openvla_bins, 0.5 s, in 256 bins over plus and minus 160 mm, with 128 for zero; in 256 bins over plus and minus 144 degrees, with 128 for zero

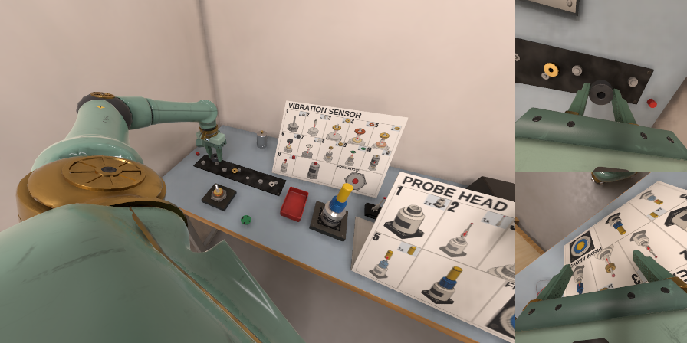R 516 153 266, 0 71 71, -71 -50 50, 110. L -187 -65 762, 0 70 71, -91 -30 30, 40. Base. Head 48 45. Camera 546, 0 -71 -71

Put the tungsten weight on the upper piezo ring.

128 128 128 128 128 128 255 136 138 78 128 128 128 73 128 128 128 128 128
